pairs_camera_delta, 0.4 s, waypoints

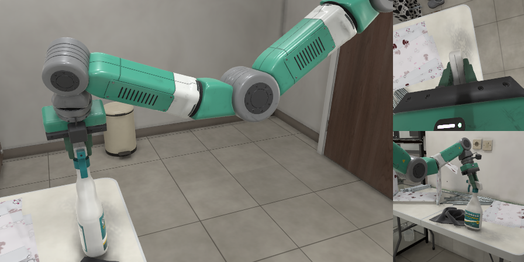R -246 41 775, -14 66 73, 93 -16 33, 24. Base. Camera 1351, 0 -91 -41

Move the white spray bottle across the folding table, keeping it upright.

position x=-7 y=-19 z=+11 rotation rx=+0.1 ry=-0.1 rz=+0.2 grip=-24 | base forward=+0 left=+0 turn_left=+0.0
